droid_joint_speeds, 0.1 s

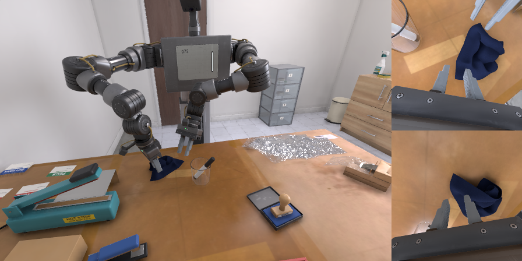R joints 88 37 -110 97 -63 5 31, 503 -239 59, -9 18 -98, -88 -48 -1, 30. L joints 82 -7 -110 104 -58 -41 154, 426 -124 65, 38 -37 -85, -66 -75 4, 30. Torso joints 721. Camera 1096 -142 518, -88 10 -46, 14 99 -4

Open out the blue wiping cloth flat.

[-0.07, 0.04, 0.07, -0.19, -0.01, 0.12, 0.35, 0.73, -0.22, 0.02, 0.21, -0.12, -0.16, -0.10, -0.19, 0.72, 0.002]
